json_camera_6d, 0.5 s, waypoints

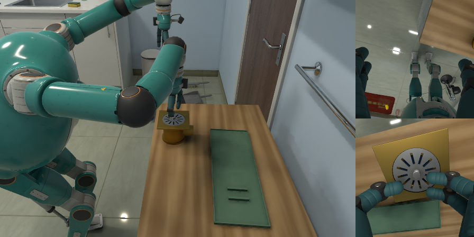R -14 -25 952, -2 82 57, 18 -56 81, 29, tips 0 -24 130, 12 23 131, -12 23 131. L -57 -292 1116, -1 82 57, 22 55 -80, 126, tips 0 75 145, 12 -74 147, -12 -74 147. Base. Camera 1439, 1 -82 -57
{"right": {"position": [-0.014, -0.025, 0.952], "rotation": [-0.983, -0.120, 0.140, 0.184, -0.557, 0.810], "gripper": 0.029, "thumb": [0.000, -0.024, 0.130], "index": [0.012, 0.023, 0.131], "middle": [-0.012, 0.023, 0.131]}, "left": {"position": [-0.057, -0.292, 1.116], "rotation": [0.976, -0.115, 0.185, 0.217, 0.554, -0.804], "gripper": 0.126, "thumb": [0.000, 0.075, 0.145], "index": [0.012, -0.074, 0.147], "middle": [-0.012, -0.074, 0.147]}, "base": [0.000, 0.000, 0.000]}

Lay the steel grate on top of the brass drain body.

{"right": {"position": [-0.072, -0.069, 0.921], "rotation": [-0.983, -0.111, 0.147, 0.184, -0.558, 0.809], "gripper": 0.049, "thumb": [0.000, -0.035, 0.133], "index": [0.012, 0.036, 0.137], "middle": [-0.012, 0.037, 0.137]}, "left": {"position": [-0.057, -0.292, 1.116], "rotation": [0.976, -0.116, 0.185, 0.218, 0.554, -0.804], "gripper": 0.126, "thumb": [0.000, 0.075, 0.145], "index": [0.012, -0.074, 0.147], "middle": [-0.012, -0.074, 0.147]}, "base": [0.000, 0.000, 0.000]}
